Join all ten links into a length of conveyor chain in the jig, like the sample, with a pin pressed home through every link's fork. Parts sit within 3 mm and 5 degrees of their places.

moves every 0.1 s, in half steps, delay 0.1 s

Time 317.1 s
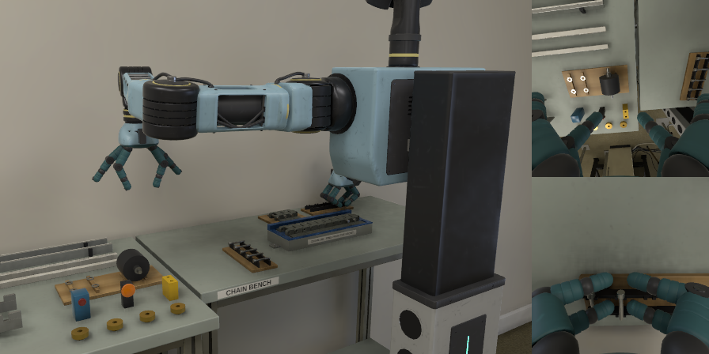C513 R562623664497600505414500449014t519485609i519515609m481515609r481485609e627547624 L429570531500600500590500543112t519592615i519409615m481468631r481531632e461523461

hold
hold
Rt500505500i500495500m500495500r500505500
hold
Rt500505500i500495500r500505500
Rt500505500i500495500m500495500r500505500
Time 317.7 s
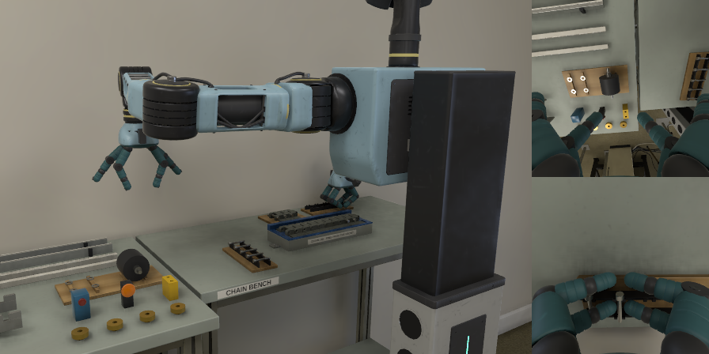C513 R562624664497600505414500449006t519489609i519511609m481511609r481488609e627548624 L429570531500600500590500543112t519592615i519409615m481468631r481531632e461523461

Rt500505500i500495500m500495500r500505500
Rt500505500i500495500m500495500r500503500
Rt500500499i500499499m500499499r500502498
Rt500500498i500499498m500498497r500503497
Rm500498497
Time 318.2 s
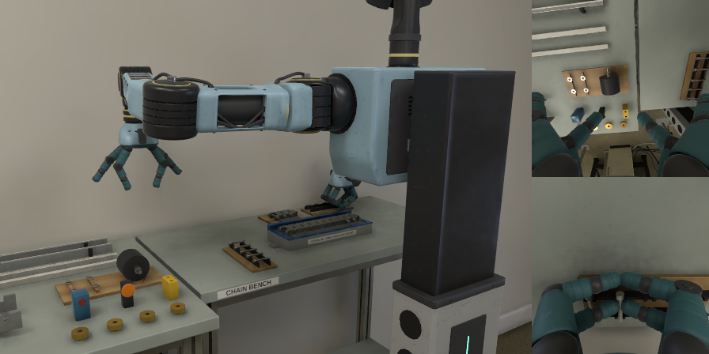C513 R562624664497600505414500449000t519493609i519507609m481509610r481491610e627548624 L429570531500600500590500543112t519592615i519409615m481468631r481531632e461523461

hold
hold
R503492499
R503482499
R503464499
R502448496
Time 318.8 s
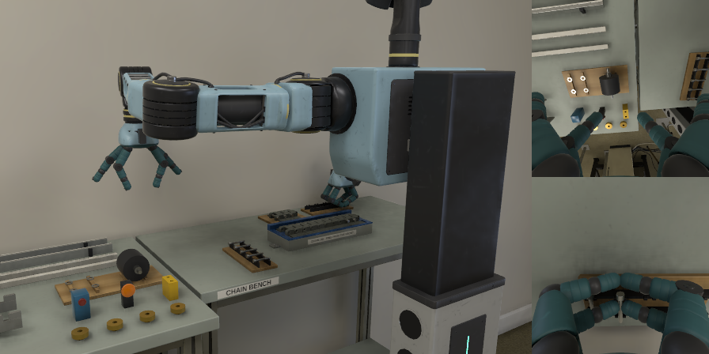C513 R562623665497600505414500449000t519493608i519507608m481509609r481491609e627548624 L429570531500600500590500543112t519592615i519409615m481468631r481531632e461523461

R500430487
R501422473e521466507
R500432445
R503452420498498499500
R504474402496498500500
